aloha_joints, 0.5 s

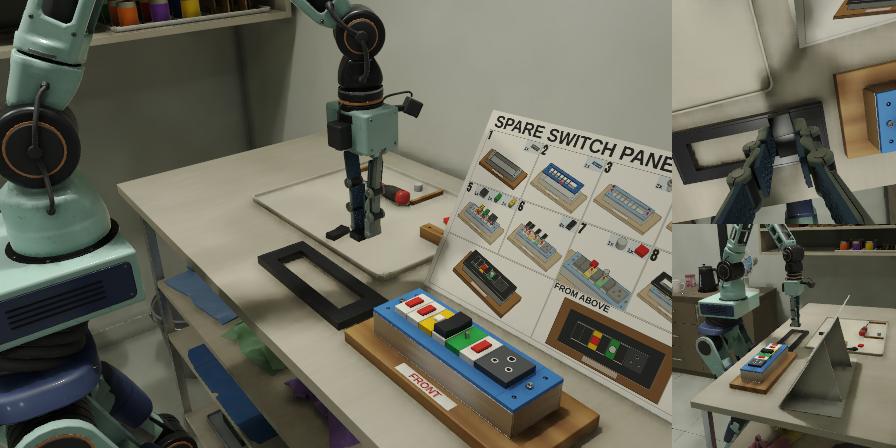R joints 12 22 -14 114 8 45 -32, 431 -168 132, 1 1 -100, 3 -100 -1, 21. Torso joints 380. Base. Camera -73 -866 545, 49 76 -44, 82 -56 -6
[0.204, 0.385, -0.238, 1.987, 0.142, 0.784, -0.561, 0.16, 0.380, 0.000, 0.000, 0.000]

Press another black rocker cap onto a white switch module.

[0.455, 0.481, -0.272, 1.843, 0.174, 0.836, -0.818, 0.09, 0.380, 0.000, 0.000, 0.000]
